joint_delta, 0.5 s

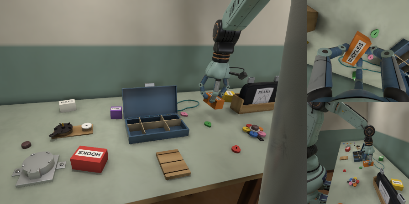R joints 17 16 99 4 54 -110, 448 -140 90, 0 0 -100, -1 100 0, 36, tips 0 -32 147, 17 16 144, -18 16 144. Torso joints 155. Base. Camera -95 313 386, 84 -31 -44, -33 -94 4

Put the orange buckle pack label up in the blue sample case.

R447451572486482761485t500518493i493489495m508490495
